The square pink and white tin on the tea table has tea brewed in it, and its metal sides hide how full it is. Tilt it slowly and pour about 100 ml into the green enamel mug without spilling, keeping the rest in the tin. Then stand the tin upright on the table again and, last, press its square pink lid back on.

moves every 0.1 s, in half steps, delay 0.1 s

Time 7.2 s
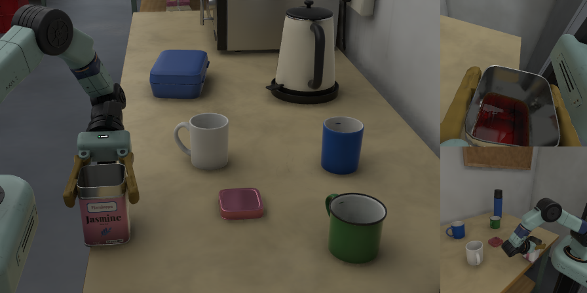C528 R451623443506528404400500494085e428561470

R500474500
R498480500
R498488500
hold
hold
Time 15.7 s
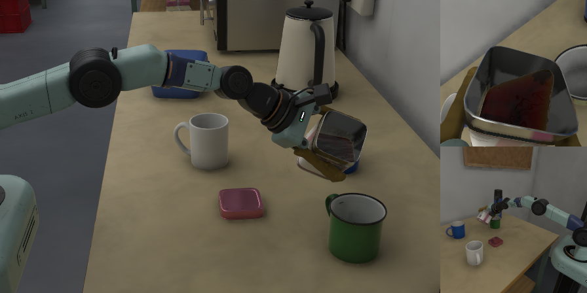C528 R550611461585553503463563432082e452571443

hold
hold
hold
hold
R496496499
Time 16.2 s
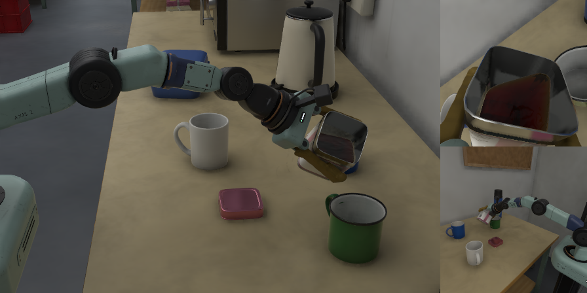C528 R550611461585553503463563432082e452571442

hold
hold
hold
hold
hold
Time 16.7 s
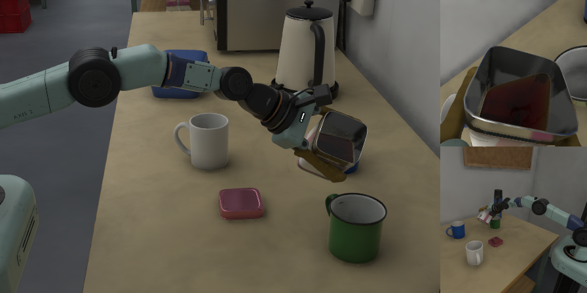C528 R550611461585553503463563432082e452570442

hold
hold
R498498498508500503500
R501500496513500504500
R501500494514500502500
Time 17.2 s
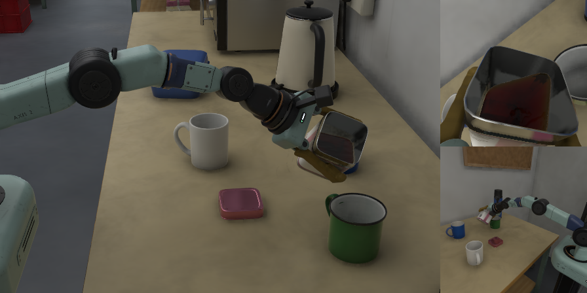C528 R550611461584554505462565434082e452571442

R501498492514500502500
R501496494514500502500
R501496496514500502500
R500496498512500502500
R498494500512500502500
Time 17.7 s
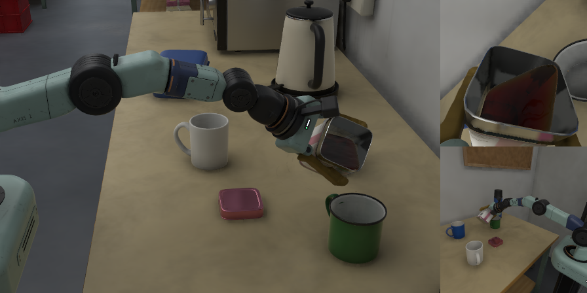C528 R551611460583554511461572443082e453572439

R496496499512500502500
R496496499510500502500
R498496500506500501500
R498496500506500501500
R498496500506500501500
